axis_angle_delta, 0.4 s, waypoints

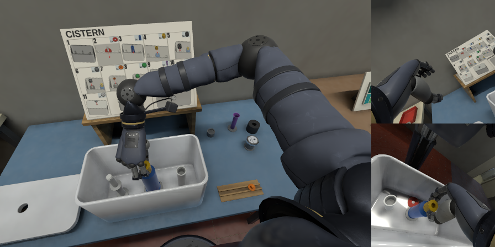R 380 -25 201, 0 -2 -100, -88 47 -1, 24, tips 14 26 124, 24 65 125, 6 66 124, -10 43 56, -22 41 51. L 457 311 502, 47 -36 -81, -77 28 -57, 65, tips 15 -7 124, 21 -87 125, 4 -86 125, -12 -87 122, -27 -88 110. Base. Head -26 49. Camera 119 -34 669, 59 -28 -76, -44 -90 0

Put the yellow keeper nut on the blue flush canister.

right position: 0.1 0.0 -0.2; rotation: 0.01 0.00 -1.00 47.3; gripper: 0.9; thumb: 0.3 1.7 -0.4; index: -0.2 -0.9 -0.3; middle: 0.0 -0.8 -0.2; ring: 0.0 -0.1 0.0; little: 0.0 0.0 0.0
left position: 0.1 0.1 0.0; gripper: 6.5; thumb: 0.0 0.0 0.0; index: 0.0 0.0 0.0; middle: 0.0 0.0 0.1; ring: 0.0 0.0 0.0; little: 0.0 -0.1 0.0
base: 0.0 0.0 0.0
head: 0.2 0.0
